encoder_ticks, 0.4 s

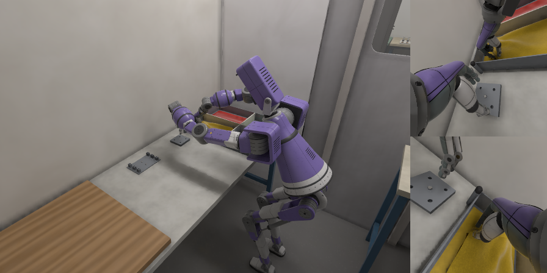R joints 129 21 -111 63 83 -53 45, 695 -102 841, -13 0 -99, 99 6 -13, 2, tips 15 34 124, 16 59 125, 6 44 74, -10 40 66. L joints 113 11 -53 41 73 -77 -32, 700 67 904, -6 8 -99, -58 81 10, 70, tips 15 -4 125, 21 -89 125, 4 -89 125, -13 -90 122. Torso joints 329. Base. Camera -335 1154 1760, 52 -68 -52, -80 -60 -2
3512,2285,785,2763,2990,1443,2565,2,15,34,124,16,59,125,6,44,74,-10,40,66,3332,2175,1440,2515,2877,1172,1690,70,15,-4,125,21,-89,125,4,-89,125,-13,-90,122,329,0,0,2048

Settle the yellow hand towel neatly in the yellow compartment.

3516,2293,777,2788,2961,1458,2596,0,15,39,125,16,53,126,6,44,75,-11,40,66,3332,2175,1440,2515,2877,1172,1690,70,15,-4,125,21,-89,125,4,-89,125,-13,-90,122,329,0,0,2048
